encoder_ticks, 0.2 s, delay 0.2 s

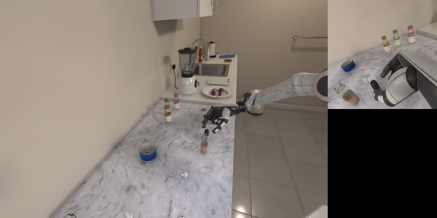R joints 19 33 94 46 83 -80, 663 62 64, -26 77 -59, 95 32 0, 25, tips 22 34 177, 21 99 178, 9 62 105, -14 57 94, -31 55 85. Torso joints 453. Camera 72 555 612, 81 -32 -49, -40 -92 -7
2266,2426,3114,2571,2991,1143,25,22,34,177,21,99,178,9,62,105,-14,57,94,-31,55,85,453

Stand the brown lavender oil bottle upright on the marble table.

2244,2419,3158,2611,2953,1125,25,22,34,177,22,99,178,9,62,105,-14,57,93,-30,55,85,453
